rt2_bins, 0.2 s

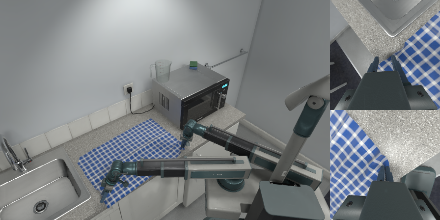R 379 443 930, 17 16 -97, 0 -99 -17, 2. L -75 867 948, -19 41 -89, 97 19 -12, 37. Camera -704 448 2107, 78 9 -62, 12 -99 0

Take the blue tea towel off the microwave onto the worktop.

0 128 128 128 128 129 126 162 128 128 128 128 128 128 138
